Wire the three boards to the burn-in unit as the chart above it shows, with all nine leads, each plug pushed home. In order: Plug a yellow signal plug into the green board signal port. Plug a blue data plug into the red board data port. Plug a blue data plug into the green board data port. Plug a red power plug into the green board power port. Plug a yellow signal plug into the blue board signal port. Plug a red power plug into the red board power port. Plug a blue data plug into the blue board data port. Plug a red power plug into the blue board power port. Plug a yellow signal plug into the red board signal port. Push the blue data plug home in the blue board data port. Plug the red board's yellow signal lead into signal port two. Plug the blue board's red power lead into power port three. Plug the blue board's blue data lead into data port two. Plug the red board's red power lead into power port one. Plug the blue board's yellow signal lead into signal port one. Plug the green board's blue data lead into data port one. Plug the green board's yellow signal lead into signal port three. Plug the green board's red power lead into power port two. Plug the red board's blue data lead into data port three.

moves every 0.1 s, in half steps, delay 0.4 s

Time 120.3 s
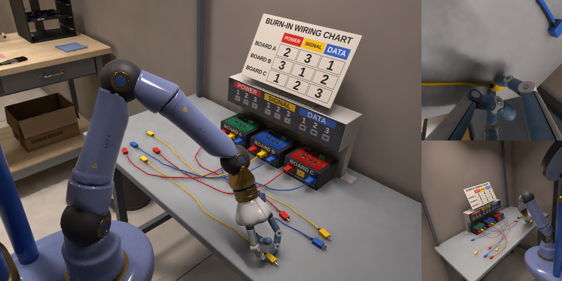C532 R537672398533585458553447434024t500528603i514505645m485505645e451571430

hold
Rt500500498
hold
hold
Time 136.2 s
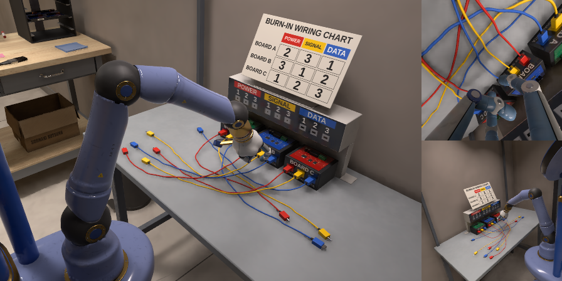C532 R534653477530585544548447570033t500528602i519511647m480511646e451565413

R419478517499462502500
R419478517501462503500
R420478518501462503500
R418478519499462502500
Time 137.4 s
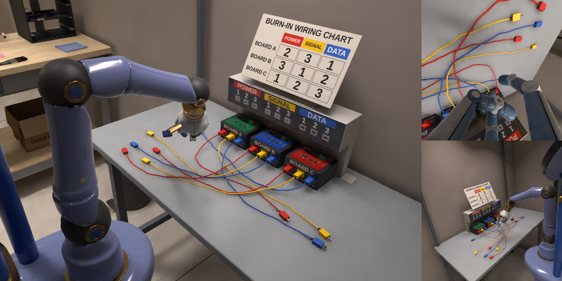C532 R482638485489585552482447583033t500528602i519511647m480511646e432561400

R440536518500462500500
R446554514500462500500
R451564514500462500500
R460564513502466501500
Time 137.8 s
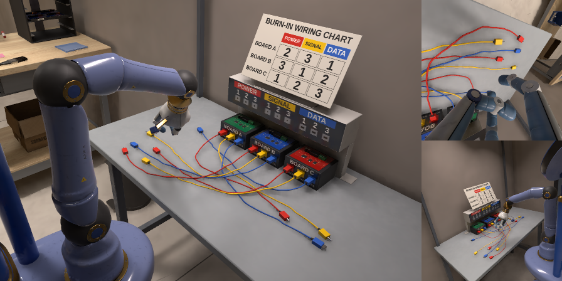C532 R467637489476585547462447576033t500528602i519511647m480511646e431561400

R463560510501470503500
R471548507500478500500
R480536507500484500500
R485522504500488500500
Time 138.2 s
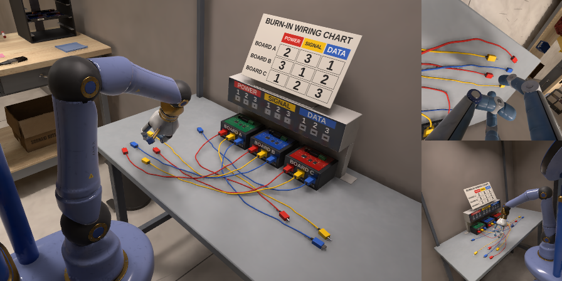C532 R455651492463585538441447561033t500528602i519511647m480511646e437562407

R492514503500492500500
R497506501
hold
R500500500
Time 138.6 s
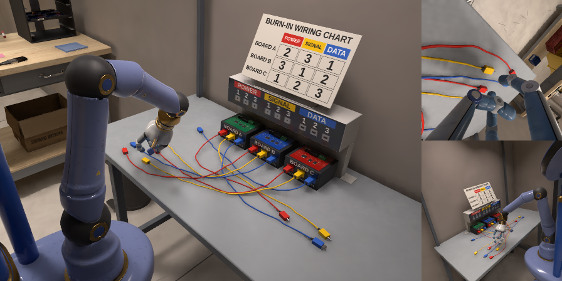C532 R449659493458585533434447552033t500528602i519511647m480511646e441563413

hold
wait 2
R499514497500502500500
R499532497500504500500
R501544498500504500500
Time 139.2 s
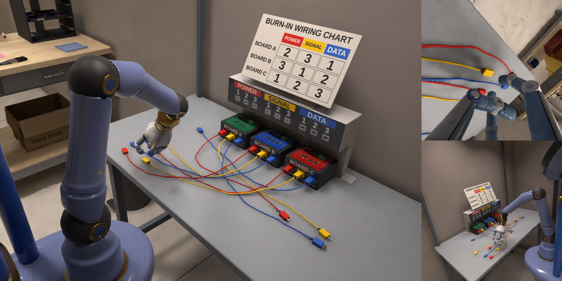C532 R449660493457585532433447551033t500528602i519511647m480511646e442564414

R500544500500504500500
R500534500
R500520500
R501510498
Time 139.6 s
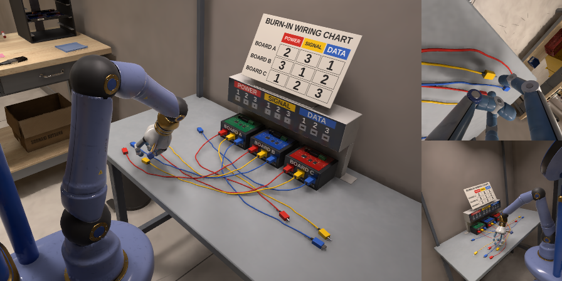C532 R449663493458585533433447552033t500528602i519511647m480511646e443564415

hold
hold
hold
Ri491495499m509495499
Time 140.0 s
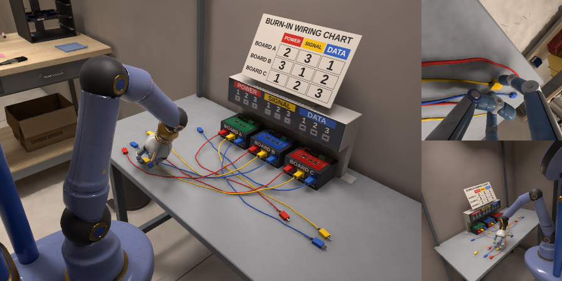C532 R449671493458585533434447553033t500528602i519511647m480511646e445565418

Ri486492493m514492493
Ri486492492m514492492
Ri486493492m515493492
Ri484496492m516496492
Ri483499491m518499491
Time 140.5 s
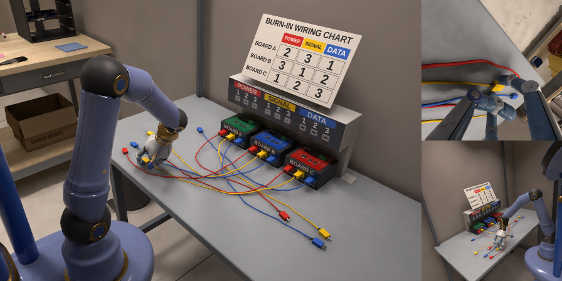C532 R449671493458585533434447553027t500528602i516509646m484509646e446565418

hold
hold
Rt500500498
hold
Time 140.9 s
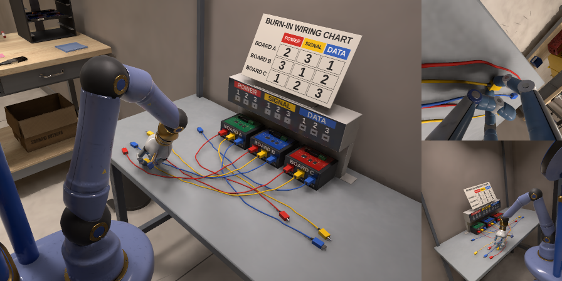C532 R449671493458585533434447553023t500528602i514504644m486504644e446565418

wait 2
R501492498
R502480496500502500500
R505456493500508500500
R508432491500516500500
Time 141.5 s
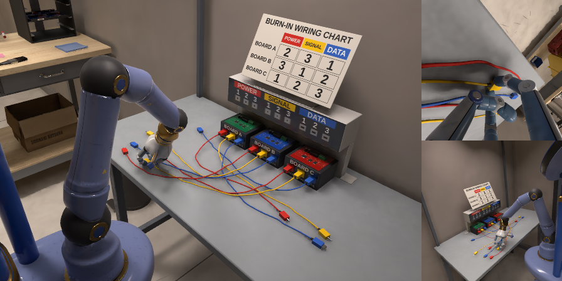C532 R449671493458585533434447553023t500528600i515504643m486504643e446565418

R510412487500526500500
R513402486500534500500
R514404487502536501500
R521410487502536501500
